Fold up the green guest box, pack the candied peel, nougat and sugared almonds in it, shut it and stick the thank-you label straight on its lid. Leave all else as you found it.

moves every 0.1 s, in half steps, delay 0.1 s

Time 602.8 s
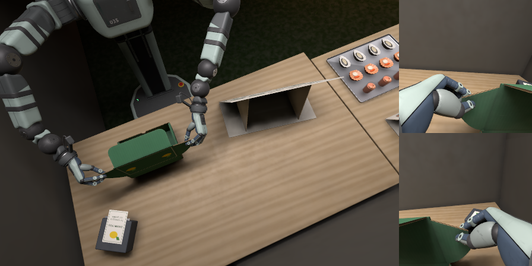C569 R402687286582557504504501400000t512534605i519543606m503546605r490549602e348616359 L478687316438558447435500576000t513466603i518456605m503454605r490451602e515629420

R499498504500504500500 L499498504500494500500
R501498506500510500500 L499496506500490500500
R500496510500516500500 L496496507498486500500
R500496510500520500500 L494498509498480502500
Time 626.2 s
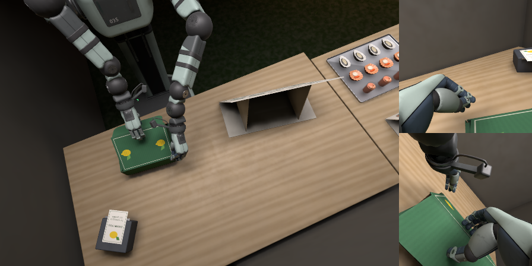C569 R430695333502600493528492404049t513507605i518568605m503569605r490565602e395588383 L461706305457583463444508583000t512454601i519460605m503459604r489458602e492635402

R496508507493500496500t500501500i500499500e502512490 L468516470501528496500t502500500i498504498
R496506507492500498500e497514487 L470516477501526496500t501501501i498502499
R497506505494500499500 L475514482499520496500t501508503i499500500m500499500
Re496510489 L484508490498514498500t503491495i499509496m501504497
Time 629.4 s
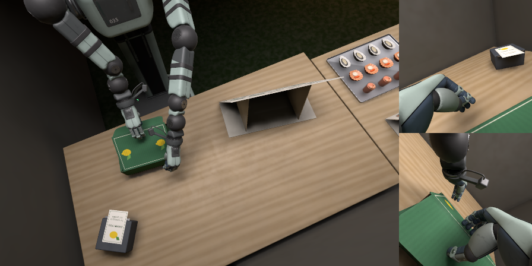C569 R429697334504599486528486405049t513508605i518568605m503569605r490565602e395591380 L453711298453584475466509594000t511451600i517461604m502459604r489458602e478643398

L499500504t503498499i499505498m501503499
L497504505t504491495i499509496m501505497
L494508507500500502500t503497498i499506497m501503498
L493512511500502502500t503500500i500504498m501502499
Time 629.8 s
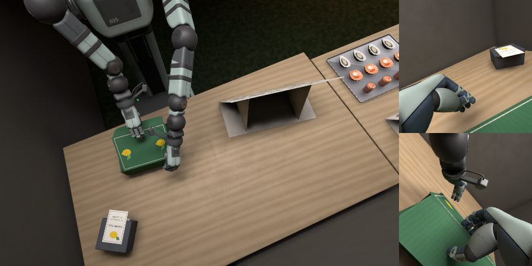C569 R429697334504599486528486405049t513508605i518568605m503569605r490565602e395591380 L453711298453584475466509594000t511451600i518461604m503459605r489458602e478644398

L495514513502502502500t504491495i500509495m501505497
L495516513501502504500t505483490i498513493m501508496
L495516513t505483489i498513493
L494514515500500502500t504486491i499511494m501507496
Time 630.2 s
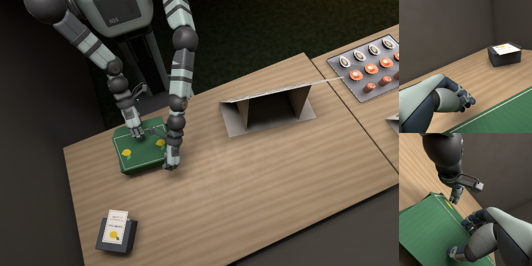C569 R429697334504599486528486405049t513508605i518568605m503569605r490565602e395591380 L452715300450583476467508594000t512450599i517464603m503459604r489458602e479646398

L494508515500500502500t503492495i499507496m501505497
L494506515t503491495i499508496m500506497
L495502511t504487491i499511494m500507496
Lt505486491m501508496
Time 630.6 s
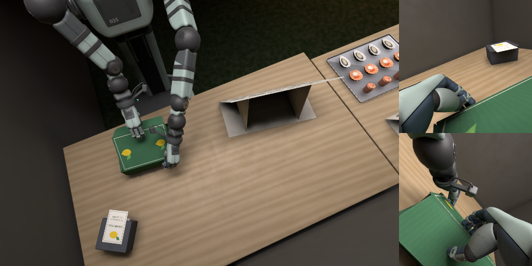C569 R429697334504599486528486405049t513508605i518568605m503569605r490565602e395591380 L451717302449583476467507594000t512449599i517464603m504459605r489458602e481646399

L499498504t505490494i499509496m502506497
Lt505487492i499510495m501507496
Lt504486491i498512494m500508496
Lt501503502i499502499m500502499
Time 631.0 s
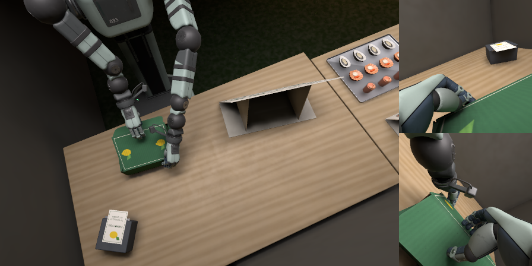C569 R429697334504599486528486405049t513508605i518568605m503569605r490565602e395591380 L451718303449583476467507594000t512449598i518463604m504459605r489458602e482646399

Lt502506504i499500500m500501500
Lt502507504
Lt501511504i500498500m500499500
Lt502507503i500501500m501500500
hold
R498500502496500499500r500501500 Lt502505502i499502499
R497500503494500499500i500501500r500504500 Lt502508504i499500500
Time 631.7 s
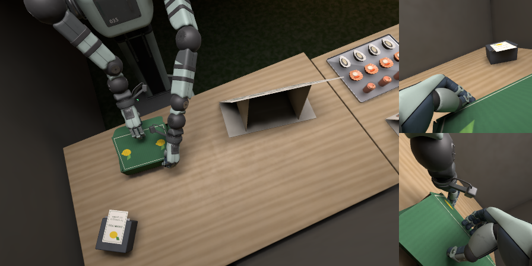C569 R429697334504599486528486405049t513508605i518568605m503569605r490565602e395591380 L451717303449583476467507594000t511451600i518461604m503459605r489458602e482646399

R497502503490500498500i500502500r500505500e506512493 Lt503497498i499506497m500503498
R499504504488502497500 Lt504490495i499510495m501505497
R500504502487502495500t499502500e505522487 Lt503497498i499506497m501503498
R500504502487500495500r500501500 Lt504490494i499509495m501505497
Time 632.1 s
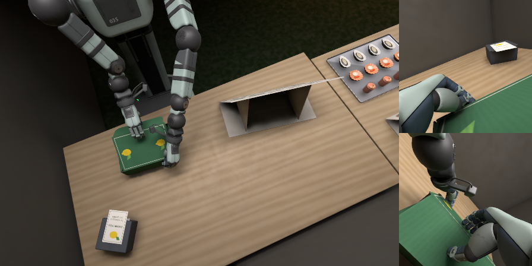C569 R429698334506598479527478406049t513508605i518569605m503569605r490569602e397592380 L451717303449583476467507594000t511450599i517464603m503459604r489458602e481646399

R498506500488500497500 Lt504489494
R501508496490500498500e510522492 Lt505485490i499512494m501507496
R503508495490500498500t499502500 Lt505485490i499511494
R501506494493500496500t500502500e498522483 Lt504491494i499508496m500506497
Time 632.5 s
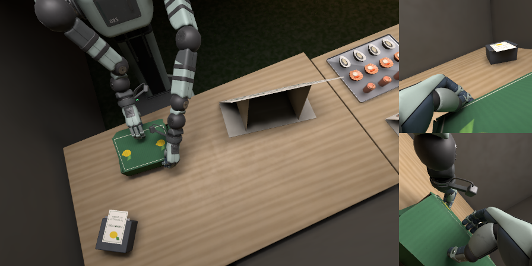C569 R429699334508596473527471408049t512508605i518570605m503569605r490570602e399596379 L451717303449583476467507594000t512449599i517464603m504459604r489458602e481646399

R501506494e488520479
R502506490498500500500t501503500 Lt503488492i498510494m499507496
R502506490t501504500e491514488 Lt502506503i499499500m500501500
Rt501505500 Lt503496499i498507496m501503498r500504500
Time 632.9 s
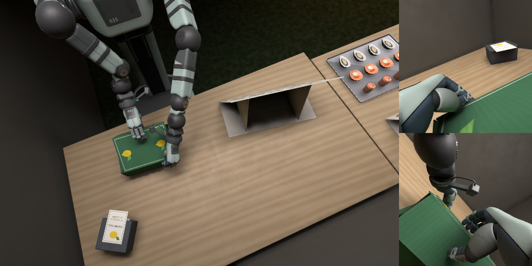C569 R430700332509595470527468409050t512507604i518570605m503569605r490570602e397599376 L451717303449583476467507594000t511448597i518465603m502461603r489458602e481646399

R501500496 Lt503498500i499507497m501501499
Rt501506500 Lt503500500i499504498m501501499r500499500
Lt503499500i499506497r500501500
Rt502506500 Lt503504502i500502499m501500500r500497500
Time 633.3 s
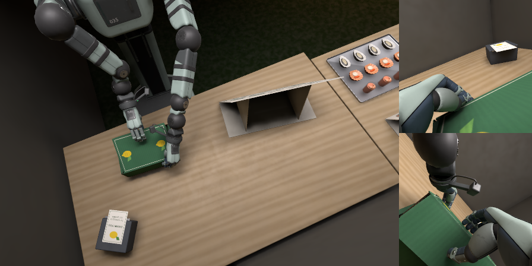C569 R430701331509595470527468409050t512507604i518570605m503569605r490570602e396600375 L451717303449583476467507594000t511448598i517463603m503461603r489460602e482646399

Rt502507500 Lt504493497i498510495m501503499r500502500
Lt503490494i496511494m501504498
Rt502507500 Lt503495497i498508496m501503499r500498500
R500498498t502507500 Lt505484489i497517490m501507496r500501500
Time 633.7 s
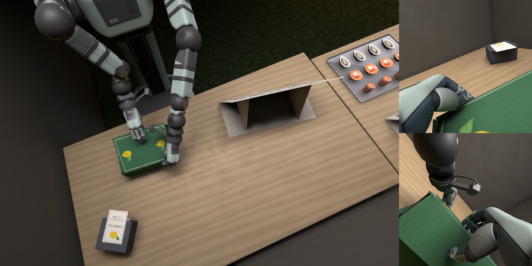C569 R430701331509595470527468409049t512508604i518570605m503569605r490570602e396600375 L451717303449583476467507594000t512447598i518463604m504461603r489461602e482646399

R501498496500500500500
R501496494502500500500t502507500
R504494493 Lm501504497
R504494493502500500500t502508499 Lm501504498
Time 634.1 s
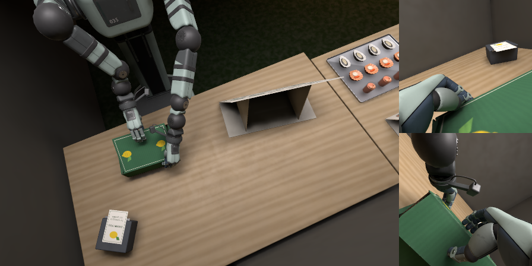C569 R430700331509595471527470409049t512508604i518570605m503569605r490570602e396599375 L451717303449583476467507594000t511446597i517464603m503463602r489461602e482646399

R504496493
R504498491502500498500
R504500493t502507500 Lt506486491
R502498492500500500500
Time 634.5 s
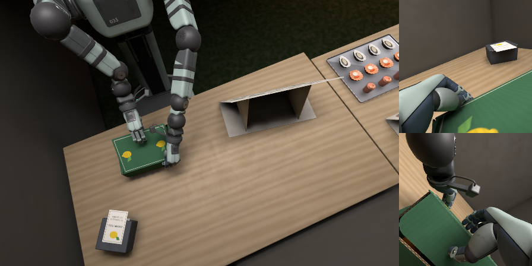C569 R431700330508596473527471408048t512509604i518570605m503569605r490570602e395599374 L451717303449583476467507594000t510445597i517464603m503463602r489461602e482646399

R501498494
hold
Rt502508500 Lt506486490
R502500498
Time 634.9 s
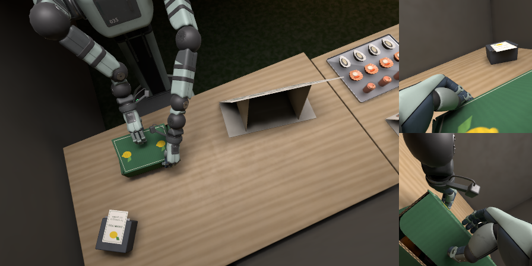C569 R431700329508596473527472408049t513508604i518570605m503569605r490570602e394598374 L451717303449583476467507594000t510445597i517463603m503463602r489461602e482646399

hold
hold
hold
hold
hold
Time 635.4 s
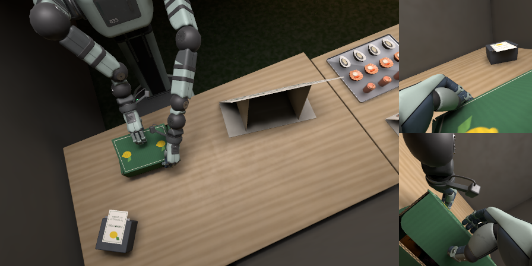C569 R431700329508596473527472408048t513509604i518570605m503569605r490570602e394599374 L451717303449583476467507594000t510445597i517463603m503463602r489461602e482646399

hold
Rt502507501
hold
hold
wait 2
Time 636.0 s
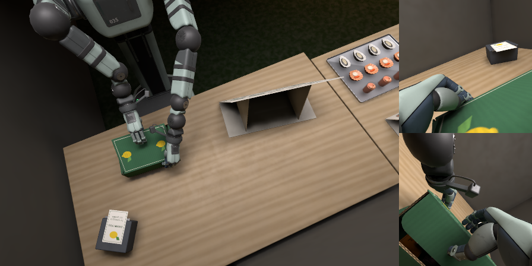C569 R431700329508596473527472408047t513510605i518570605m503569605r490570602e394599374 L451717303449583476467507594000t510445597i517463603m503463602r489461602e482646399

Rt502506499
hold
Lt506487491
Rt501505499
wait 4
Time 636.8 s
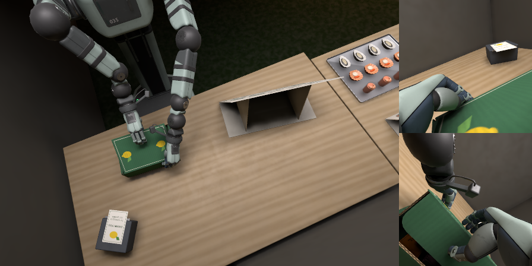C569 R431700328508596473527472408048t513509604i518570605m503569605r490570602e394599374 L451717303449583476467507594000t510445597i517463603m503463602r489461602e482646399

Rt502504500
hold
hold
hold
Rt501504501
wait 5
Rt501504500
hold
Rt501504499
R500502502
R499504504
R499508504498500500500
R501510506496500499500t501503500
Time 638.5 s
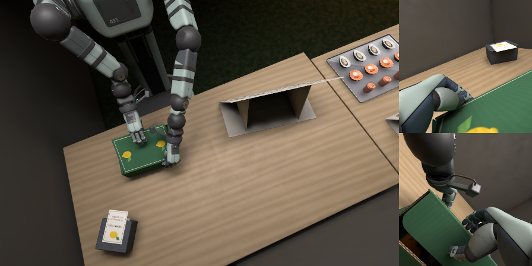C569 R431701329508596473527472408047t513510604i518570605m503569605r490570602e394599374 L451717303449583476467507594000t510445597i517463603m503463602r489461602e482646399

R501510506495500497500
R501512506495500497500t501502500m500501500
R499514506492500498500
R499512506490500498500
